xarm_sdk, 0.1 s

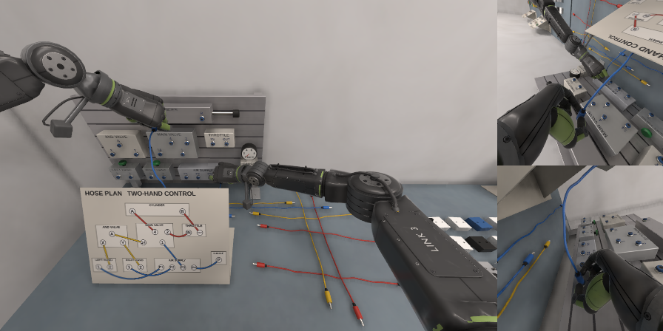R 628 115 981, 64 22 -73, -4 97 26, 9, tips 16 30 107, 18 62 109, 7 45 63, -10 43 56, -21 42 51. L 565 268 1243, 71 18 -68, 1 97 26, 4, tips 17 -32 107, 19 -56 108, 7 -45 63, -10 -43 56, -22 -42 51. Base. Head 0 37. Camera 111 2 1450, 80 0 -61, 0 -100 0
right.set_servo_cartesian([628.5, 115.0, 980.7, 160.6, 39.1, 169.8])
right.set_gripper_position(77)
right.move_thumb(16.1, 29.9, 106.6)
right.move_index(17.7, 62.0, 109.0)
right.move_middle(6.7, 45.2, 62.7)
right.move_ring(-9.8, 42.9, 56.0)
right.move_little(-21.5, 42.0, 51.0)
left.set_servo_cartesian([564.8, 267.9, 1243.3, 159.5, 43.2, 165.2])
left.set_gripper_position(32)
left.move_thumb(16.9, -31.9, 106.7)
left.move_index(18.5, -55.8, 108.4)
left.move_middle(6.5, -45.2, 63.1)
left.move_ring(-10.0, -43.2, 56.3)
left.move_little(-22.0, -42.0, 51.4)
base.move(0.0, 0.0, 0.0)
head.move(0.0, 37.2)

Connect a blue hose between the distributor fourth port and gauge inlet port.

right.set_servo_cartesian([628.8, 115.3, 980.8, 160.5, 39.1, 169.8])
right.set_gripper_position(129)
right.move_thumb(16.6, 26.8, 107.1)
right.move_index(17.1, 69.4, 107.6)
right.move_middle(6.7, 43.5, 70.5)
right.move_ring(-9.8, 41.2, 61.8)
right.move_little(-21.0, 39.8, 54.7)
left.set_servo_cartesian([565.1, 267.8, 1243.1, 159.5, 43.1, 165.3])
left.set_gripper_position(5)
left.move_thumb(16.8, -33.7, 104.8)
left.move_index(19.9, -49.8, 104.5)
left.move_middle(6.6, -45.2, 63.0)
left.move_ring(-10.1, -42.5, 56.8)
left.move_little(-21.7, -42.1, 51.6)
base.move(0.2, 0.0, 0.0)
